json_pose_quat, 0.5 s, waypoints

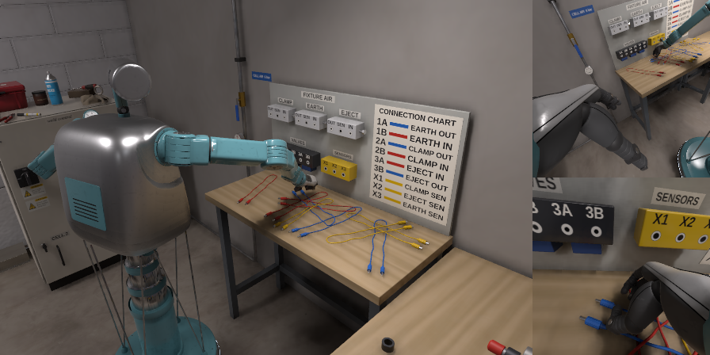R 663 -362 29, 38 42 -82, 73 -68 0, 15, tips 17 25 106, 18 65 106, 6 44 73. L 307 350 230, -17 -38 -91, -91 42 0, 96, tips 15 12 123, 21 -106 124, 4 -106 125. Base. Camera -717 -1038 790, 77 49 -41, 51 -86 -6
{"right": {"position": [0.663, -0.362, 0.029], "rotation": [0.122, -0.874, -0.382, -0.273], "gripper": 0.015, "thumb": [0.017, 0.025, 0.106], "index": [0.018, 0.065, 0.106], "middle": [0.006, 0.044, 0.073]}, "left": {"position": [0.307, 0.350, 0.230], "rotation": [0.182, 0.526, -0.822, 0.117], "gripper": 0.096, "thumb": [0.015, 0.012, 0.123], "index": [0.021, -0.106, 0.124], "middle": [0.004, -0.106, 0.125]}, "base": [0.000, 0.000, 0.000]}

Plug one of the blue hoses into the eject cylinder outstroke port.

{"right": {"position": [0.665, -0.362, 0.019], "gripper": 0.006, "thumb": [0.017, 0.028, 0.106], "index": [0.018, 0.065, 0.107], "middle": [0.006, 0.044, 0.075]}}
